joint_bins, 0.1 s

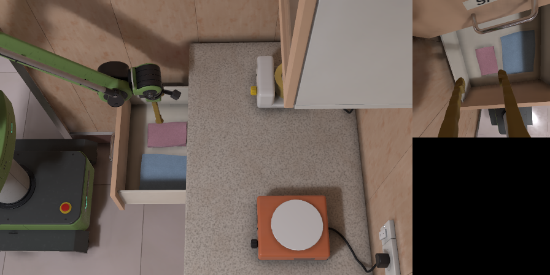R joints -8 30 142 8 88 7, 673 119 240, 0 14 -99, 0 -99 -14, 80. Torso joints 82. Camera 914 -723 1923, -4 40 -92, 100 1 -4

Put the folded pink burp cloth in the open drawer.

done
